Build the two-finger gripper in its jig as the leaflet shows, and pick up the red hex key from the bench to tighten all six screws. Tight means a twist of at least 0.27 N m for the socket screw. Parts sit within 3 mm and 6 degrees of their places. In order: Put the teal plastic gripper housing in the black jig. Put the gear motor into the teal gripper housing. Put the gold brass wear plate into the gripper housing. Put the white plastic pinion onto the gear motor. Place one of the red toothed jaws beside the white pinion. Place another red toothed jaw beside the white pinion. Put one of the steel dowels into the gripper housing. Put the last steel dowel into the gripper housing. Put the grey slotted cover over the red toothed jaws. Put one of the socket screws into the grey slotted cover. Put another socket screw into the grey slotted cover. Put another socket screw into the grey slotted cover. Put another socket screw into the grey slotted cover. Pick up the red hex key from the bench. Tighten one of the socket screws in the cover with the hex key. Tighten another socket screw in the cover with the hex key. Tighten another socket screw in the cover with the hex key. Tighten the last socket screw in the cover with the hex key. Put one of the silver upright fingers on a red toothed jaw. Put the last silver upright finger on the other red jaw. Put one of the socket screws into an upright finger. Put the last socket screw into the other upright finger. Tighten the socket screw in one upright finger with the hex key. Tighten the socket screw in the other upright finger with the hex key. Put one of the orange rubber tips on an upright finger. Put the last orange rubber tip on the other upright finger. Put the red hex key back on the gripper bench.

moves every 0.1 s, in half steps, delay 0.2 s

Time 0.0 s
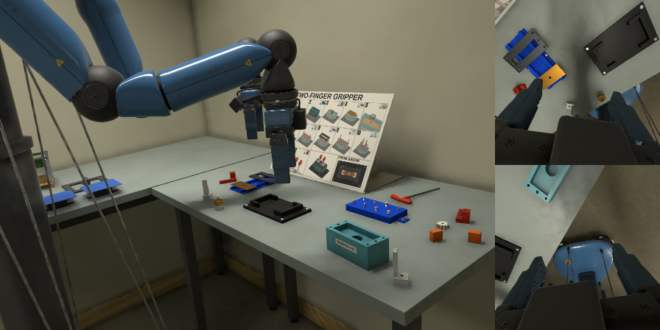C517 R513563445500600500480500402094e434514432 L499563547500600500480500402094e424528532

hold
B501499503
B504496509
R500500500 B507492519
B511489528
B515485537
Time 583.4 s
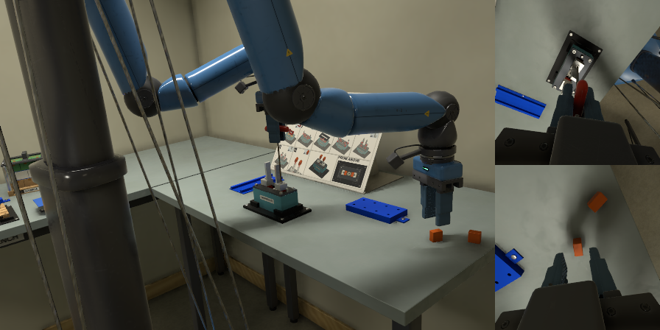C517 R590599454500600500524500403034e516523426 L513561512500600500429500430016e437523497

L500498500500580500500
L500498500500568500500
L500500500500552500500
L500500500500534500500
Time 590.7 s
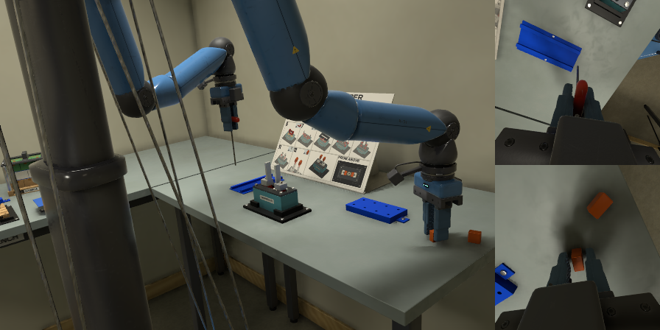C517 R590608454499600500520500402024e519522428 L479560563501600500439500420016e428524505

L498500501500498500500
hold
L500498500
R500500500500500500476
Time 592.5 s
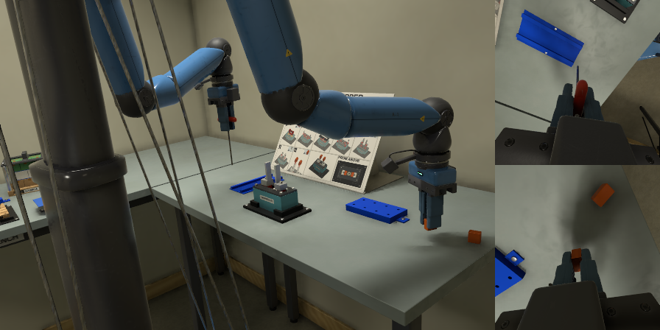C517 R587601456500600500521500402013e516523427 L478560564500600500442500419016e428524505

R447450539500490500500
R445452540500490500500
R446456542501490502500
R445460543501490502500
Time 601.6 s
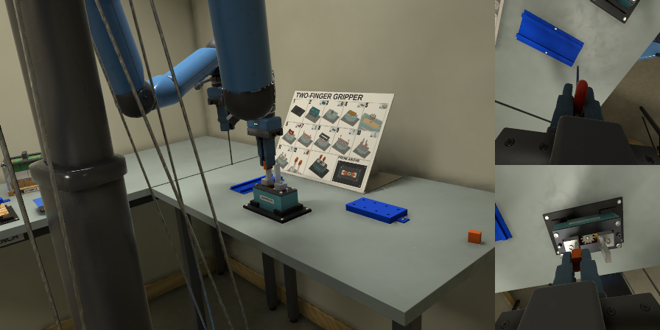C517 R505580522500600500558500418013e498522442 L478560564500600500442500419016e428524505

R500504500
R500506500
R500506500
hold
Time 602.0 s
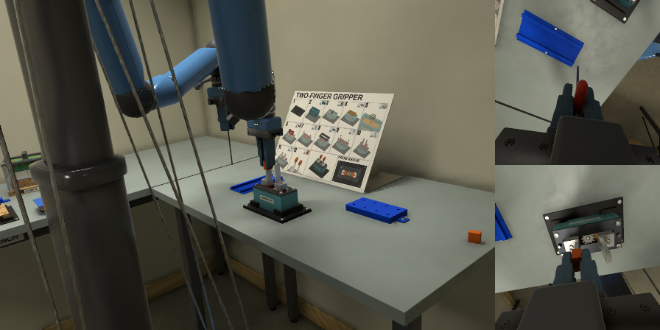C517 R505580522500600500558500418013e498522443 L478560564500600500442500419016e428524505

hold
R500506500500500500514
R500506500500500500511
hold
hold
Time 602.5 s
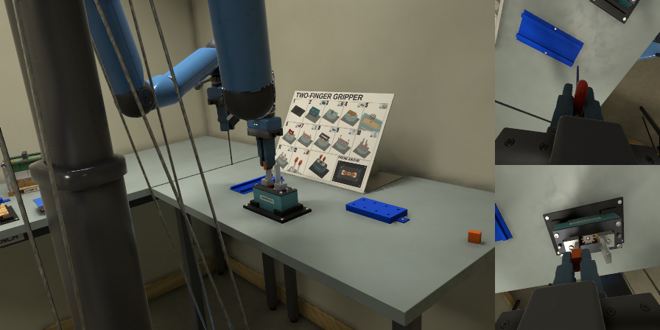C517 R505580522500600500558500418013e498522443 L478560563500600500442500419016e428524505

hold
R499500498
hold
hold
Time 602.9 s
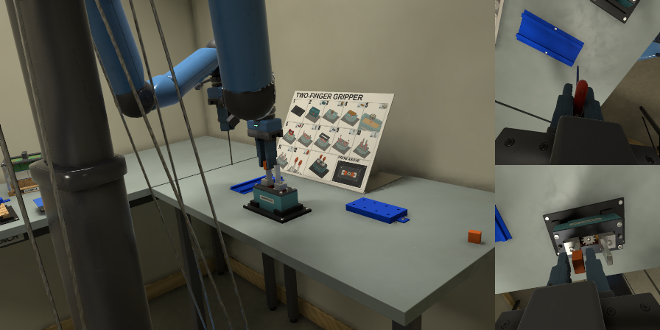C517 R505581523500600500558500418024e498522443 L478561564500600500442500419016e428524505

hold
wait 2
R500494500
R500484500500500500504
R500474500
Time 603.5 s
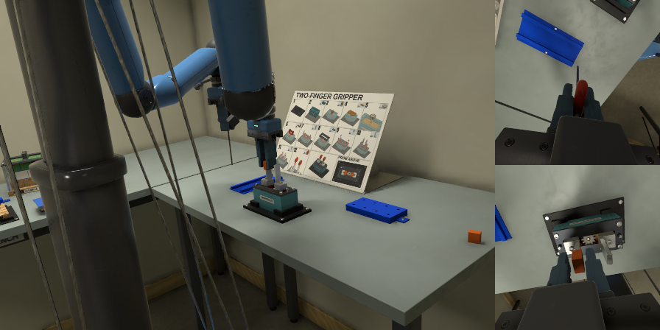C517 R505581522500600500558500418024e498522443 L478560564500600500442500419016e428524505

R500468500
R505464496
R514462491
R526468481500508500500
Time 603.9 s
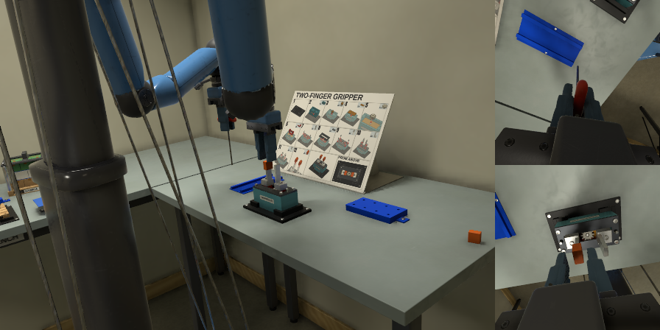C517 R505575522500600500558500418028e498522443 L478560564500600500442500419016e428524505

R539478472500516500500
R555488462498520501504
R565494453498522501500
R568500451500524500500
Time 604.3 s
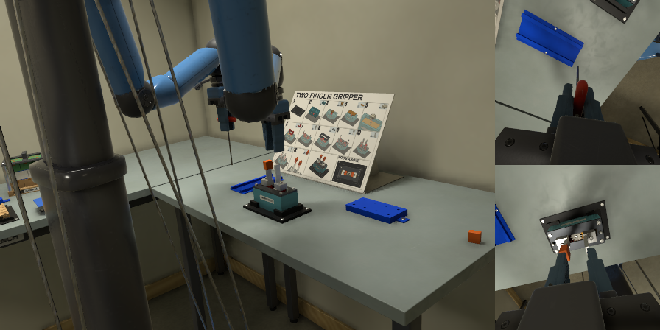C517 R514568516499600500549500413028e500523439 L478560564500600500442500419016e428524505

R568506451500524497500
R568512451499524498500
R566516451500524500500
R566518451500524500500
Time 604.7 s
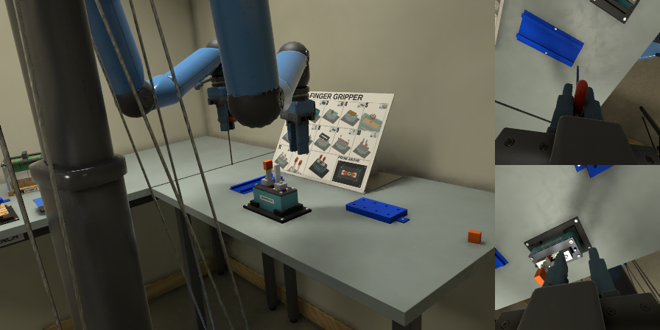C517 R528569507499600500535500406032e501524433 L478560564500600500442500419016e428524505

R567520449499524498500
R568522451499524498503
R568522451499524498500
R568522451499524498500
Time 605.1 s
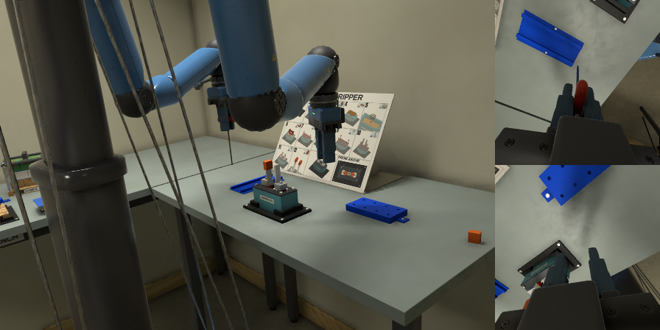C517 R545574494499600500514500401032e502525427 L478560564500600500442500419016e428524505

R567522449499524498497
R567520449499524498500
R567518449502524499500
R566518451502524499507
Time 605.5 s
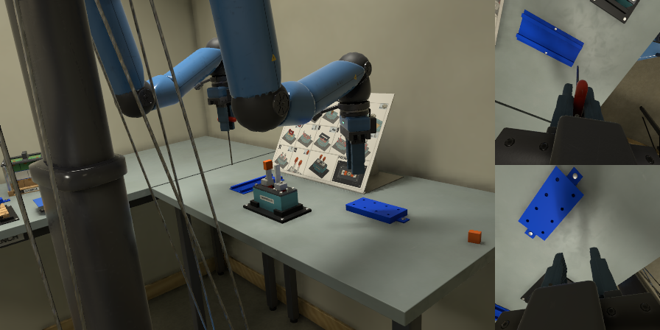C517 R558578484499600500498500400035e503525426 L478560564500600500442500419016e428524505

R567520452499524498500
R568522454499524498500
R568522454499524498500
R568520451499524498500
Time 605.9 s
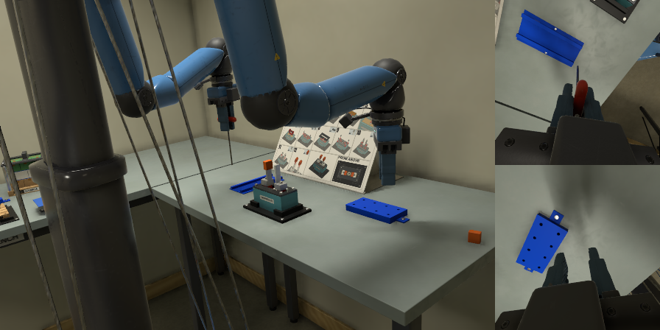C517 R573583473499600500479500402032e507524427 L478560564500600500442500419016e428524505

R567520449499524498505
R566520451500524500500
R567520452500524500497
R562520456499524498500
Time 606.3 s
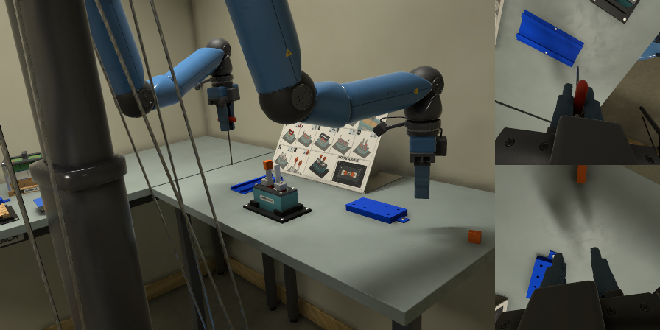C517 R590589461499600501459500409037e517522428 L478560564500600500442500419016e428524505

R553522461499522498500
R544524466499518498507
R537526472499512498500
R526526481502508499500
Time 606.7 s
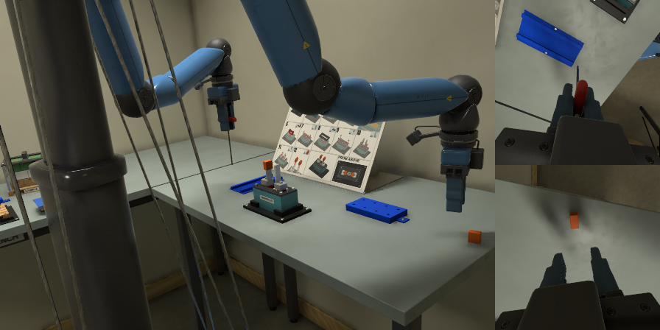C517 R602594452499600500444500417034e527519429 L478560564500600500442500419016e428524505

R518522487502508499500
R514516491499506498500
R509510492499504498500
hold
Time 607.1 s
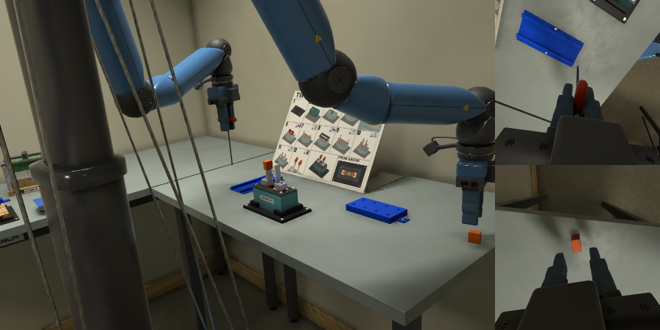C517 R607599449500600501440500420034e532517429 L478560564500600500442500419016e428524505

R500500500
R498500501500500500500
hold
R500500500500500500497
R502510499
R502520499500500500493
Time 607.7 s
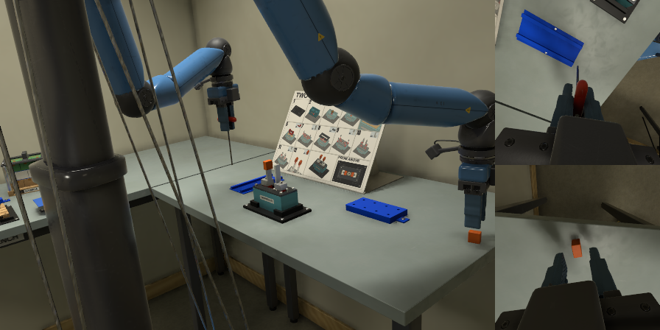C517 R607600448500600500439500421034e533517429 L478560564500600500442500419016e428524505

R500524500
R498524501500502500490
R498524501
R500522500
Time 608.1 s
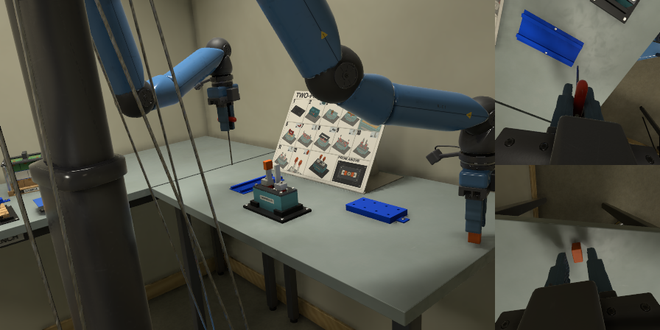C517 R607604448500600500439500421024e536516429 L478560564500600500442500419016e428524505

R499512498
hold
hold
R498500501500500500476
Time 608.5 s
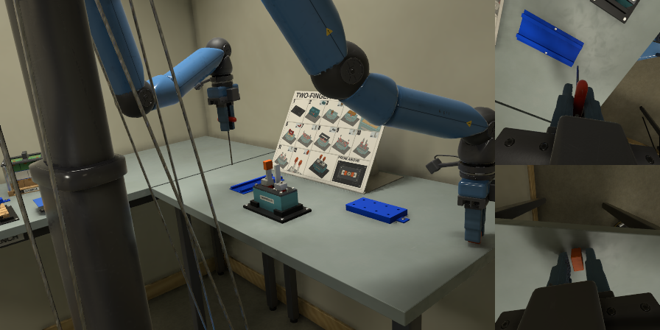C517 R607608448500600500438500421024e537515430 L478560564500600500442500419016e428524505

hold
hold
hold
hold
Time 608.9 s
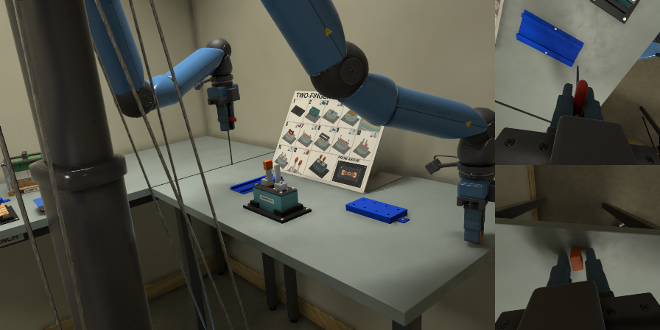C517 R607608448500600500438500421023e537515430 L478560564500600500442500419016e428524505

hold
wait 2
R500492500
R498486501
R494478502
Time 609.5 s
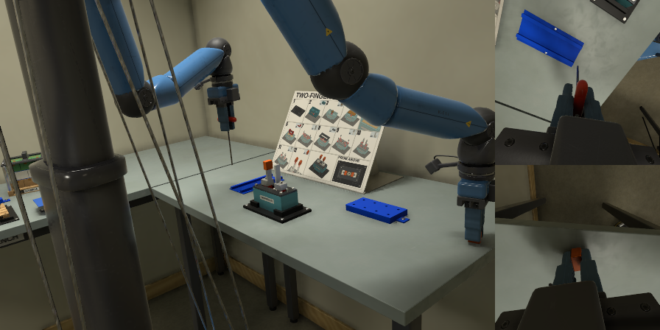C517 R607608448500600500438500421013e537515430 L478560564500600500442500419016e428524505

R491470505
R483462511500496500500
R471456519500490500500
R459454526500482500500
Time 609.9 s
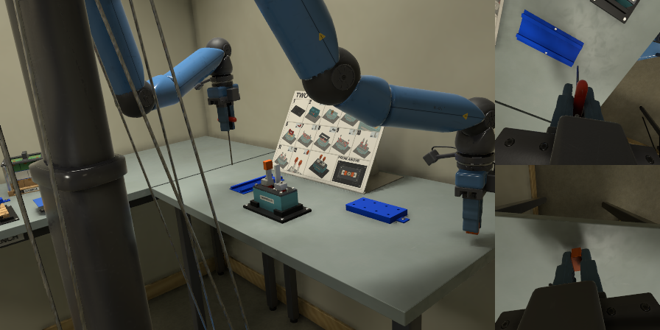C517 R606602449500600500438500421013e534517429 L478560564500600500442500419016e428524505

R450454534501478502500
R444452539501476502500
R441452541498474501500
R438458541498474501500
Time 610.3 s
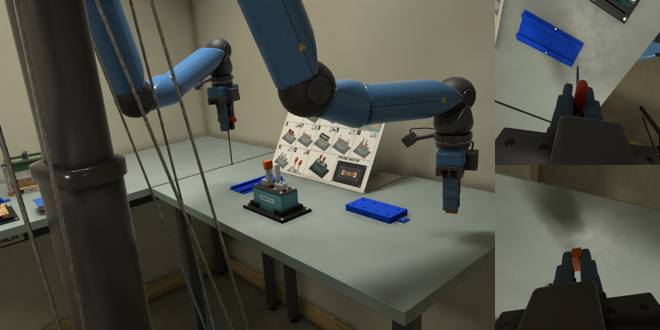C517 R596592456500600501450501414013e523521428 L478560564500600500442500419016e428524505

R435466544501474502500
R433472545501474502500
R431478545500474500500
R429482546500474500500
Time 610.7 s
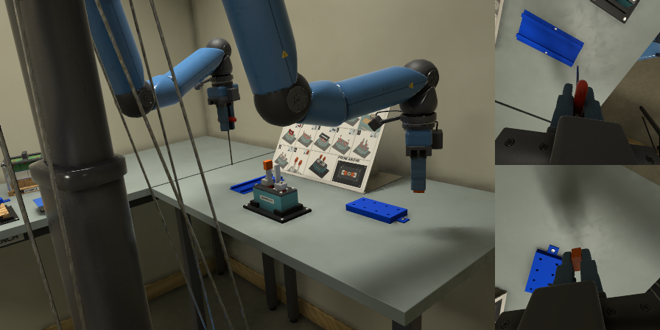C517 R582583465500600500468500405013e513523427 L478560564500600500442500419016e428524505

R429482546501472502500
R430482548500472503500
R430482548501474502500
R430482548501474502500
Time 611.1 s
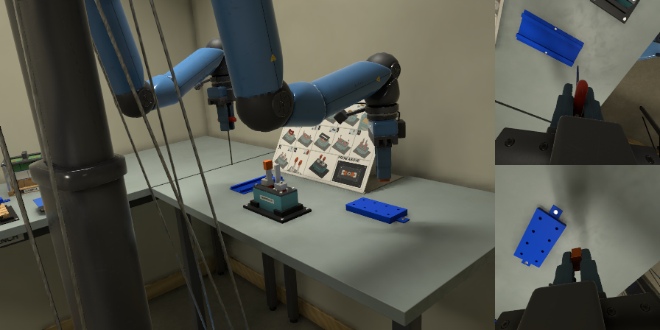C517 R567579475500600500488500401013e505525426 L478560564500600500442500419016e428524505

R432482546501472502500
R432480546500472500500
R430480548500474500500
R430482548501474502500
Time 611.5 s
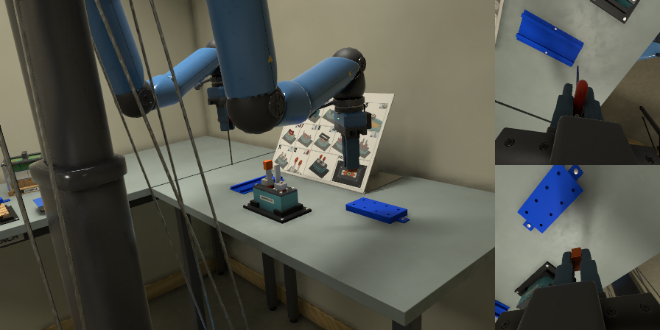C517 R549574487500600500512500401013e500525424 L478560564500600500442500419016e428524505

R432482546500472503500
R430484548500472503500
R430486548501474502500
R432490549501474502500
